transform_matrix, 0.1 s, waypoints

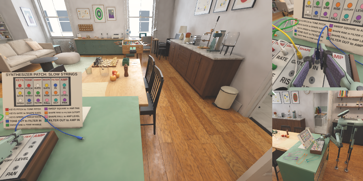R 540 475 100, 83 32 -45, 36 -93 0, 11. Base. Head -1 31. Camera 246 -2 489, 86 -2 -51, -2 -100 0
matrix: 0.424 0.357 0.832 0.540 0.161 -0.934 0.319 0.475 0.891 -0.002 -0.454 0.100; gripper: 0.011
base: 0.000 0.000 0.000
head: -0.023 0.541

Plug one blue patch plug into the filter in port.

matrix: 0.425 0.357 0.832 0.534 0.161 -0.934 0.319 0.474 0.891 -0.002 -0.454 0.095; gripper: 0.000
